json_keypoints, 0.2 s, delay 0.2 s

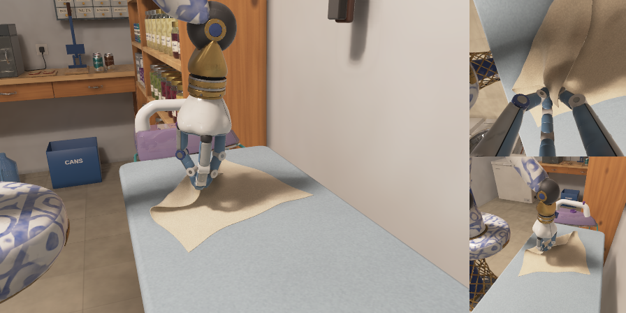R 454 1 933, -11 9 -99, 78 -60 -14, 0, tips 0 -3 148, 5 7 149, -8 4 147. Camera 313 -623 1195, 30 90 -33, 95 -32 -3
{"arm": {"points": [467.2, -10.4, 1052.2, 446.2, 7.0, 934.9, 461.9, -5.0, 932.1], "thumb": [0.0, -3.1, 147.6], "index": [5.5, 7.2, 148.6], "middle": [-8.1, 3.6, 147.4]}}

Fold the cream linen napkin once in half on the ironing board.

{"arm": {"points": [475.2, -74.6, 1039.0, 445.4, -36.3, 928.7, 458.3, -51.7, 921.9], "thumb": [0.0, 8.3, 141.5], "index": [-9.2, -4.7, 138.7], "middle": [5.2, -2.8, 139.6]}}
